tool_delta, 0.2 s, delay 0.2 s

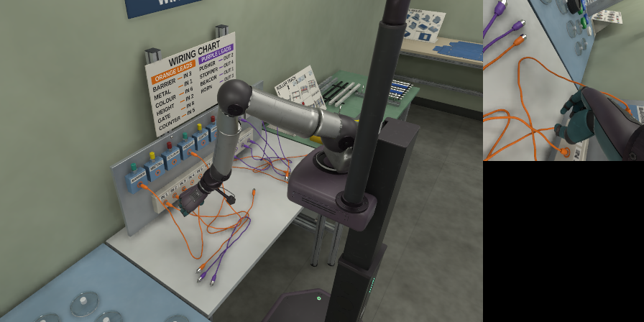R -201 942 1004, -27 84 46, -71 15 -69, 11, tips 15 28 124, 15 66 125, 6 44 74, -10 40 68, -22 39 59. Base. Camera 1055, 0 58 82, 100 0 0

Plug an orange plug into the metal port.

R600505432469492465499t500500500i500499500m500500500r500500499l500500500 B500500500
